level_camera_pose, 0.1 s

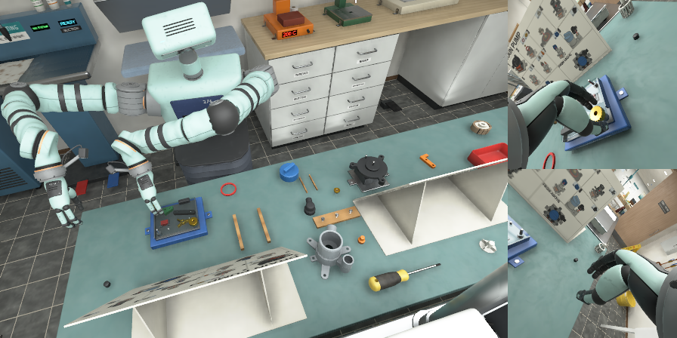R -520 584 400, 0 100 0, 25 0 -97, 35, tips 12 16 105, 18 63 105, 3 63 106. L -363 679 483, 0 100 0, -50 0 86, 36, tips 13 -15 105, 18 -63 105, 3 -63 106. Base. Camera 738, -6 74 67, 100 8 0
R370646350500600500525500403035t500500500i500500500m500500500 L409670371500600500450500586036t500500500i500500500m500500500 B500500500

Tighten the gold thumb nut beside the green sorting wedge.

L409670371500600500449500586035
